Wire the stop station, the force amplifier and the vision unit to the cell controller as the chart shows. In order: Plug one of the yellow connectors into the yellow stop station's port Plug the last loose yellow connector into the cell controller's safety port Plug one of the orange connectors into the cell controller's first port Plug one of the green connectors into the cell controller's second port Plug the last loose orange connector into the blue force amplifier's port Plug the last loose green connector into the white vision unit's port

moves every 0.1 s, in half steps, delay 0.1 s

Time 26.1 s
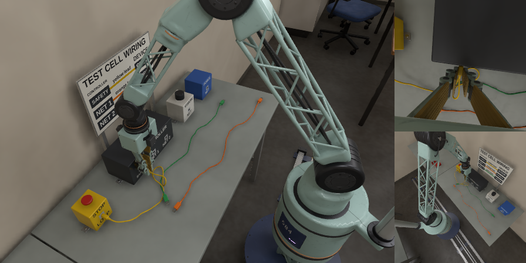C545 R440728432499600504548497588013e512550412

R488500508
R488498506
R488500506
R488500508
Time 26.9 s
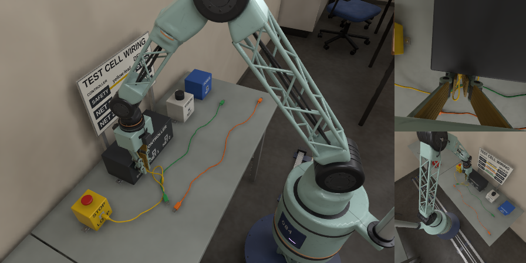C545 R437728433501600503548497588013e510552413

hold
hold
hold
hold
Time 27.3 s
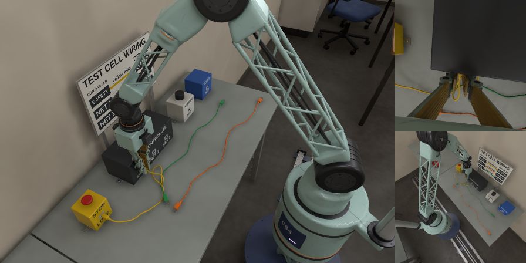C545 R437728433500600503548497588013e510552413

hold
R497500503
R502500500
R502500498
hold
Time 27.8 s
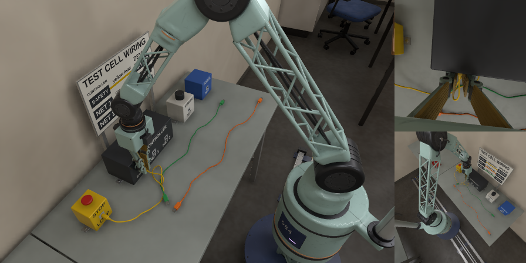C545 R437728433498600504548498588013e511551413

hold
hold
hold
R502500500500500500515
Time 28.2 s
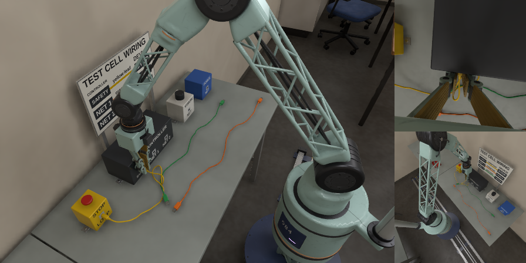C545 R437728433498600504548497588013e511551413

R500498502
hold
R500498500
R502494498
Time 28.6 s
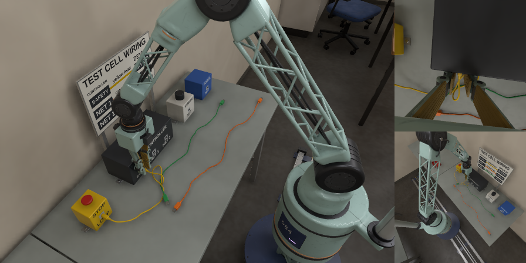C545 R437728433499600504548497588028e511551413

R504488499
R509476496
R516468491
R524464485500488500500
